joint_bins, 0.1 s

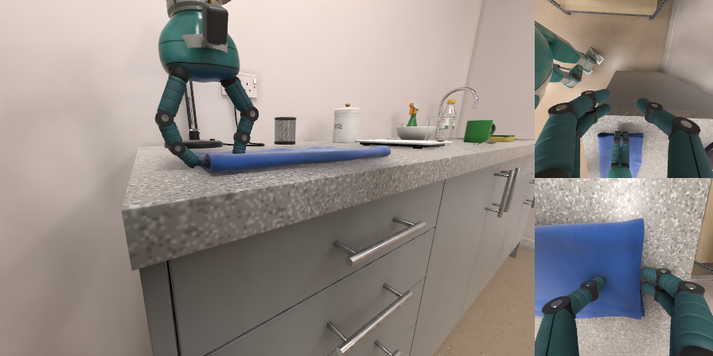R joints 131 16 -76 78 99 -94 -43, 427 152 929, 6 -5 -100, -69 72 -8, 48, tips 0 -34 146, 12 32 146, -12 32 146. L joints 139 112 -71 138 -50 104 107, 282 298 1036, 0 0 -100, 71 70 0, 36, tips 0 27 145, 12 -26 146, -12 -26 147. Torso joints 376. Camera 184 22 952, 95 23 -22, 24 -97 0

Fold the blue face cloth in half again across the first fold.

128 128 128 127 128 128 127 87 128 131 128 128 124 128 128 124 128 128 128 128 128 128 128 128 73 128 128 128 128 128 128 128 128 128 128
